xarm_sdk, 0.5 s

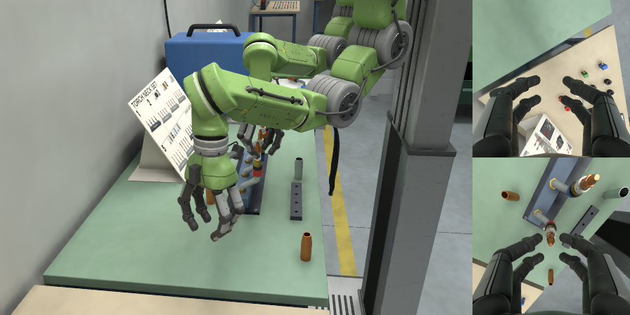R 306 126 186, 0 0 -100, -84 -55 1, 26, tips 19 -21 147, 18 21 146, -18 21 147, -18 -21 146. L 370 486 201, 4 7 -100, -86 50 0, 34, tips 18 25 147, 18 -25 146, -18 -25 146, -18 25 146. Base. Camera 230 1089 652, 13 -88 -45, -99 -13 -3
right.set_servo_cartesian([306.1, 125.7, 185.9, 179.7, -0.1, -56.8])
right.set_gripper_position(173)
right.move_thumb(18.7, -20.8, 146.7)
right.move_index(18.4, 20.9, 146.5)
right.move_middle(-18.4, 20.9, 146.5)
right.move_ring(-18.4, -20.7, 146.4)
left.set_servo_cartesian([370.3, 485.8, 200.8, -179.8, 4.6, -120.2])
left.set_gripper_position(232)
left.move_thumb(18.4, 25.2, 146.6)
left.move_index(18.4, -25.2, 146.3)
left.move_middle(-18.4, -25.0, 146.3)
left.move_ring(-18.4, 24.8, 146.4)
base.move(0.0, 0.0, 0.0)

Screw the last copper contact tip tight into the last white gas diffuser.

right.set_servo_cartesian([298.3, 117.0, 185.9, 180.0, 0.1, -17.6])
right.set_gripper_position(174)
right.move_thumb(18.7, -20.9, 146.7)
right.move_index(18.4, 21.6, 146.5)
right.move_middle(-18.4, 21.2, 146.3)
right.move_ring(-18.4, -20.5, 146.4)
left.set_servo_cartesian([370.4, 485.8, 200.8, -179.8, 4.6, -120.2])
left.move_thumb(18.3, 25.5, 146.5)
left.move_index(18.4, -25.1, 146.3)
left.move_middle(-18.4, -24.2, 146.2)
left.move_ring(-18.4, 24.3, 146.3)
base.move(0.0, 0.1, 0.0)
